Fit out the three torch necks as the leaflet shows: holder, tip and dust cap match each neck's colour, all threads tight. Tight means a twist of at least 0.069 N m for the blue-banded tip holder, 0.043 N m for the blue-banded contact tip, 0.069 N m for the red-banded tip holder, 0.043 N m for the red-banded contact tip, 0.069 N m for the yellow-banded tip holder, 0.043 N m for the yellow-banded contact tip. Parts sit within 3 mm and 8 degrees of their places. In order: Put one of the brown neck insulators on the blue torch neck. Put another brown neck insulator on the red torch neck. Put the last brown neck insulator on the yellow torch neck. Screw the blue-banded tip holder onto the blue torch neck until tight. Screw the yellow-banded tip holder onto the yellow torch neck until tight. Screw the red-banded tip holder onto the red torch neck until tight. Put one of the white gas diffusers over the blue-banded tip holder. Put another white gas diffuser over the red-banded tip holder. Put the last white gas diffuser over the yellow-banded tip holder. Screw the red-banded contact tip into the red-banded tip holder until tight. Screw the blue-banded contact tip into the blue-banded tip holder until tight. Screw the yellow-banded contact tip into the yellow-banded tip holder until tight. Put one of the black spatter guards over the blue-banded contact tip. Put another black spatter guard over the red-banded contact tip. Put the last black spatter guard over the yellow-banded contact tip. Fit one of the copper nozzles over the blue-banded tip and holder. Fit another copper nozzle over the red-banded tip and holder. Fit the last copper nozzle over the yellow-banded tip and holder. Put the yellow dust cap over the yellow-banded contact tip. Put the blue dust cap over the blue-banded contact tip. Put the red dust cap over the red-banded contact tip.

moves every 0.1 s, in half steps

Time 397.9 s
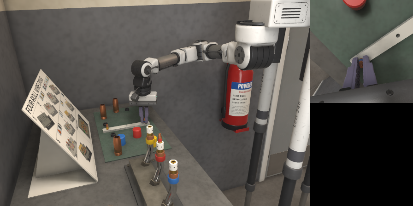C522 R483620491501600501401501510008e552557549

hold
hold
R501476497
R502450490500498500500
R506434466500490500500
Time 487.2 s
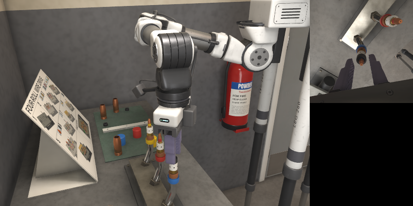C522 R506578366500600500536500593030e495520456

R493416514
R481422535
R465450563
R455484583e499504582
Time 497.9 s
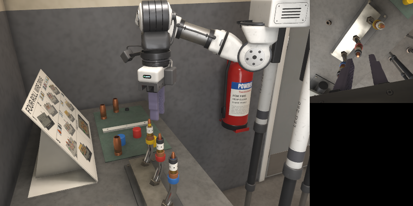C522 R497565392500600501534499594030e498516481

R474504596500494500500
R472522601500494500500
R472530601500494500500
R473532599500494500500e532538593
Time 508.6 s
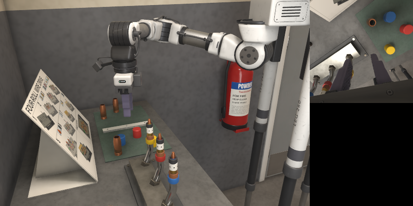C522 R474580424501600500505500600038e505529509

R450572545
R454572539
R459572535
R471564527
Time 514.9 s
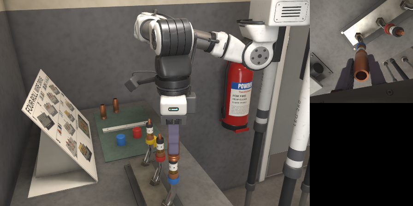C522 R506575366501600501505499600026e495520456

R500534500
R500534500e494524501
R500532500
R500526500
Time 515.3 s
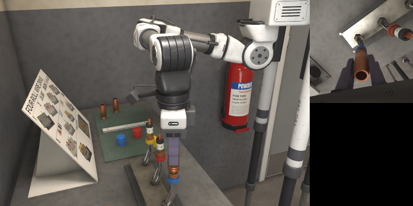C522 R506581366501600501505499600026e493525456

R501520502
R500518500
R500520500
R500516500
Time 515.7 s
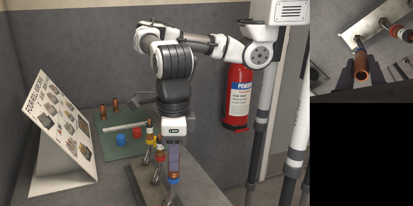C522 R506585366500600501505499600026e493526456

R500518500
R500518500
hold
R500506500
R500500500
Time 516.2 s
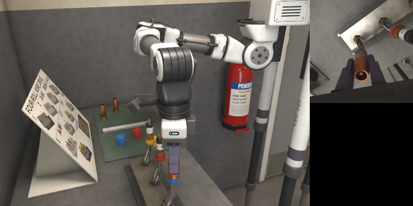C522 R506586366500600501505499600026e493527456

R500496500
R500494500
hold
hold
R500494500500498500512
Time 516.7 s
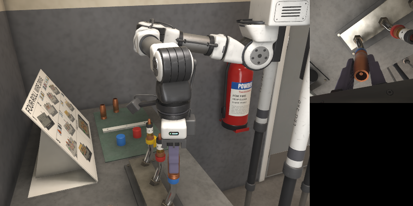C522 R506586366500600501505499600026e493527456

hold
hold
hold
hold
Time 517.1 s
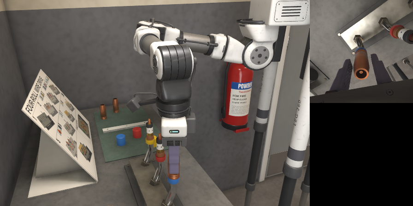C522 R506585366500600501504499600038e493526456

hold
R500488500
R500462500
R500432500
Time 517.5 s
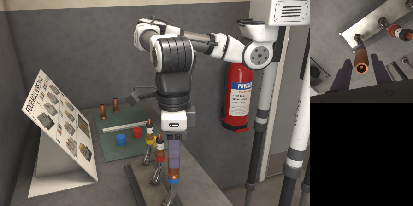C522 R506582366500600501504499600038e494524456

R498408501
R491412518
R475436547
R461468573
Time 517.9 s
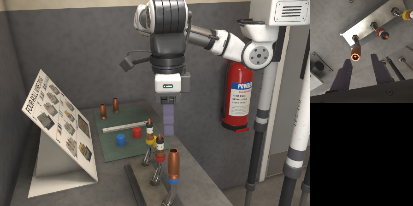C522 R504564370500600501504499600038e495516460

R455496589e499508589
R454514594e501520597
R454522594500502500500e506522594
R454524594e512522592
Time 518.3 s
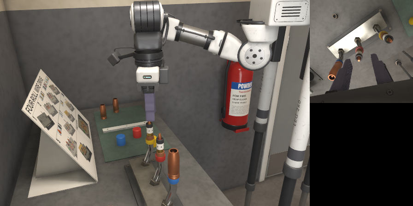C522 R492567393501600500505500600038e496519481

R454524594e516522587
R451522593e521524587
R453522593
R454524594
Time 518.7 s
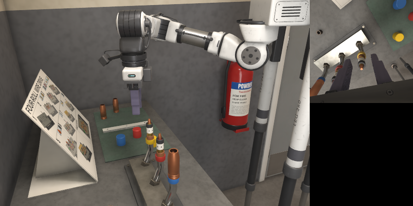C522 R483571411501600500505500600038e501524499

R454524594
R454524594
R451524593
R453524593
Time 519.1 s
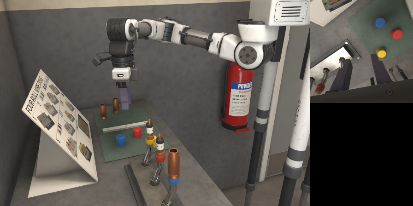C522 R472577434501600500505500600038e508529515

R454524594
R452524595501500502500e533526547
R452524595
R454524594
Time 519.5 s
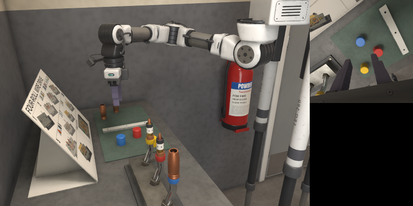C522 R462582455501600500505500600038e516534525

R453524593
R453524593
R454524594
R454524594
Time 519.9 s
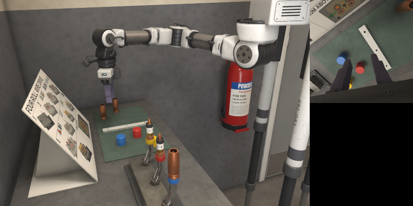C522 R452587475501600500505500600038e522537531

R454524594
R454526594
R453528593
R454532590
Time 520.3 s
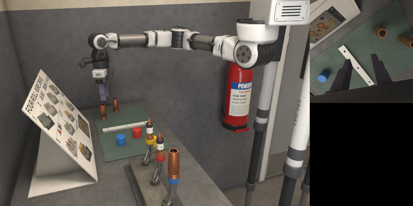C522 R441593496500600500505500600038e524540534

R457538584502500499500
R466542564
R480544538
R491534518
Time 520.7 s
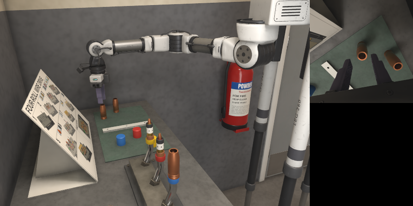C522 R436602508501600500505500600038e523544532

hold
hold
hold
R500500500
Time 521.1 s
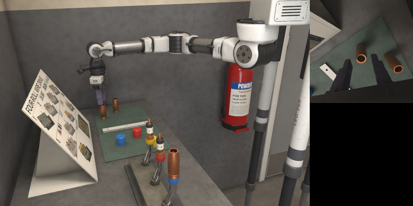C522 R435603508501600500505500600038e522544532

R500508500e503512501
R501522497
R501532497
R501536497
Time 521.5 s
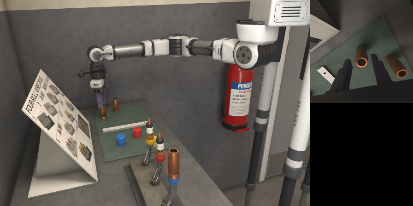C522 R435607508501600500505500600038e522547532

R500536500
R500534500
R500530500
R500524500
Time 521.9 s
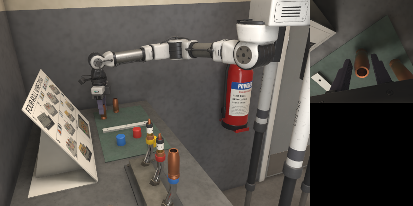C522 R435615508501600500505500600038e522551532

R500514500
R500506500
hold
R500500500500500500492
hold
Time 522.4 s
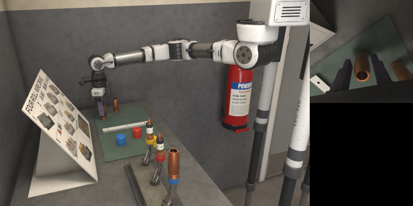C522 R435616508501600500505500600038e522552532

hold
hold
R500500500500500500492
hold
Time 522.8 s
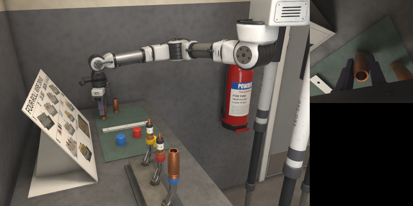C522 R435616508501600500505500600027e522552532

R500500500500500500492
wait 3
R501474497
R507446490
R520430467
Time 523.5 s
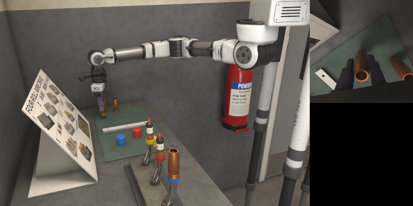C522 R436609506501600500505500600026e523549532

R532428441
R539436422
R545448413
R550458408
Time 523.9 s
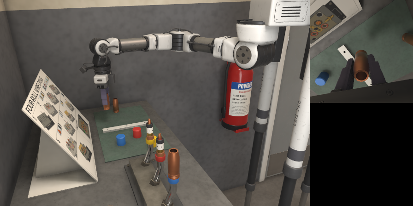C522 R445596489500600501505499600026e524542534

R549462407
R549464407498500501500
R551466406e484488485
R549466407e476490478
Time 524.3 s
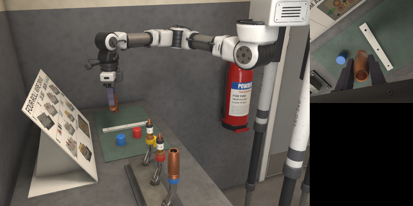C522 R456588469500600500505500600026e522538532

R549464407
R549464407
R549466407
R549466407
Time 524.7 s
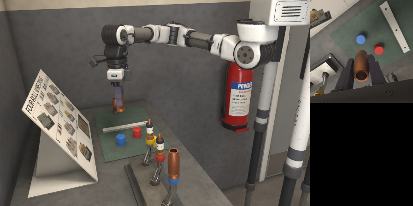C522 R465582451500600501505499600026e516534526

R549464407
R549464407
R549464407
R550466408
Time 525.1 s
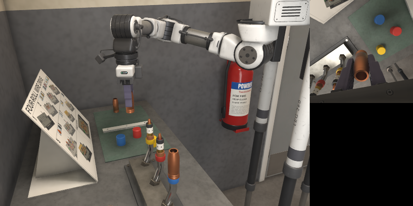C522 R477573428500600501505499600026e508528515

R550466408
R547466407e466476427
R549466407e468478422
R549468407
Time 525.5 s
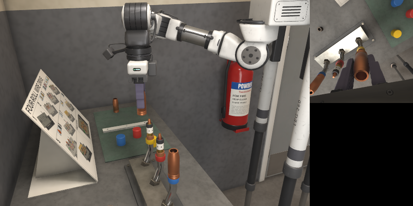C522 R488566408500600501505499600026e501522499

R549472407
R548488409
R545506417
R529524444
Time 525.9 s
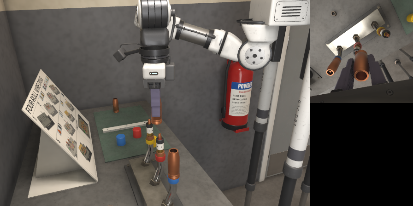C522 R498565389500600501505499600026e497517481

R514536474
R505526491
hold
hold
hold
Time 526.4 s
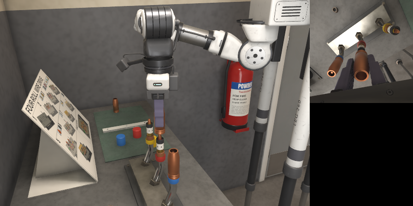C522 R499569387500600500505500600026e496519478

R499510503
R499522503
R500528500
R500530500
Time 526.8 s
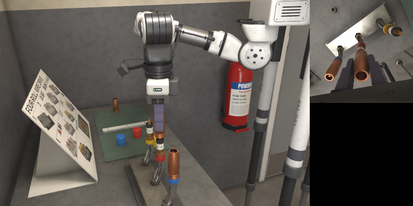C522 R499573387500600501505499600026e495521478

R500532500
R500534500
R502534499
R502532499e495524498
